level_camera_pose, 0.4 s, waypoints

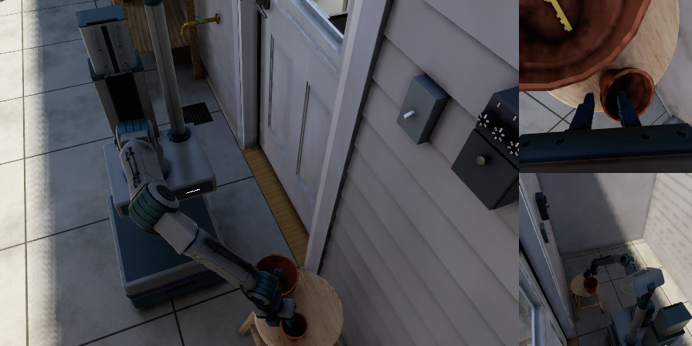R 82 1217 445, 30 95 -6, 93 -30 -19, 32. Camera 1735, 1 76 65, 100 -1 0
R520804361530595494593470481032

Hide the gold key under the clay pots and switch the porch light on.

R521805361530595494593470481032
